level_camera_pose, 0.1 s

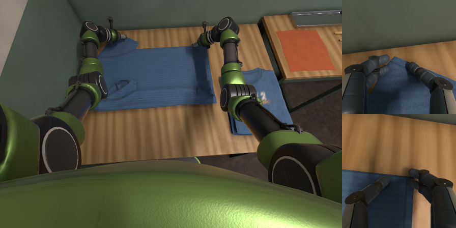R 176 710 693, -4 84 54, 96 -12 25, 36, tips 0 -27 146, 12 26 147, -12 26 147. L -321 711 767, -5 67 74, 98 16 -8, 35, tips 0 26 145, 12 -26 146, -12 -25 147. Base. Camera 730, 0 94 35, 100 0 0
R544677423496584554596488525036t500500500i500500500m500500500 L420678442495567574598516492035t500500500i500500500m500500500 B500500500

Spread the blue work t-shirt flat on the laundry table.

R543678423496584554595487527026t500506500i500495500m500495500 L420678442495567574598518490026t500495500i500504500m500505500
